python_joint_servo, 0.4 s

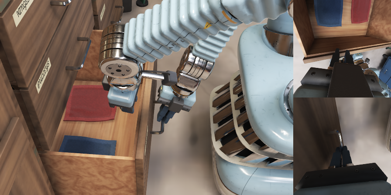R joints -65 69 -30 116 -36 1 -4, 425 75 247, 35 0 -94, -94 -1 -35, 10. L joints 13 26 10 107 -5 47 -11, 502 203 433, 2 -36 -93, -16 -92 35, 20. Torso joints 117. Camera 412 734 993, 7 -70 -71, -100 -9 -1
right.servo_j([-1.142, 1.201, -0.517, 2.030, -0.636, 0.015, -0.077])
right.gripper.move(0.010)
left.servo_j([0.235, 0.447, 0.169, 1.865, -0.081, 0.820, -0.191])
left.gripper.move(0.020)
torso.move(0.117)

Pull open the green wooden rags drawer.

right.servo_j([-1.328, 1.195, -0.495, 2.212, -0.537, -0.059, 0.006])
right.gripper.move(0.000)
